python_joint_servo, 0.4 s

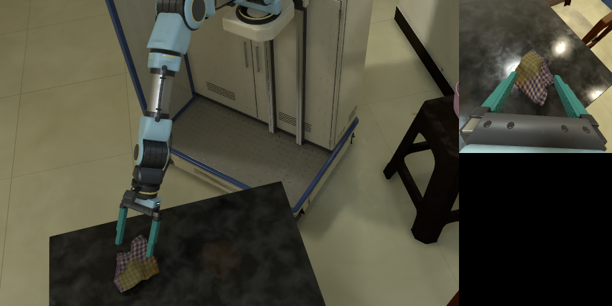R joints 86 61 11 71 127 -10 46, 298 -943 819, 10 -66 -75, -99 -16 1, 80. Torso joints 630. Camera 951 -1267 1950, -42 47 -77, 82 56 -10
arm.servo_j([1.505, 1.072, 0.195, 1.241, 2.211, -0.169, 0.800])
arm.gripper.move(0.080)
torso.move(0.630)

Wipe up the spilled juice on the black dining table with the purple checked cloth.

arm.servo_j([1.526, 0.895, 0.209, 1.407, 2.263, -0.184, 0.765])
